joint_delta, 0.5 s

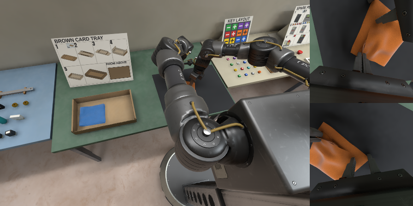R joints 76 -7 -110 50 -67 3 111, 565 -12 797, -2 3 -100, 62 -78 -3, 35. L joints 81 2 -120 52 -62 19 51, 583 106 807, -13 -7 -99, -99 6 13, 2. Torso joints 784. Base. Camera 13 389 1606, 47 -12 -88, -17 -98 4

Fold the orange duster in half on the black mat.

R507500487501507514504490 L502501501502498501500499 T497 B500500500
